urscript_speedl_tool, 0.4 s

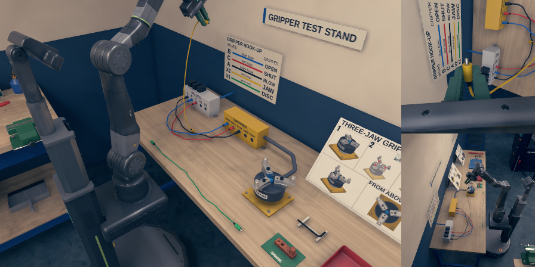R 12 307 1196, 42 82 39, -60 57 -56, 13. Base. Camera 1764, -1 59 81, 100 2 0

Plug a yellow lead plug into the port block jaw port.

speedl(in_tool([0.004, -0.074, 0.045, 0.17, 0.02, 0.03]), a=5)
rq_move(255)
set_base([0.000, 0.000, 0.000])
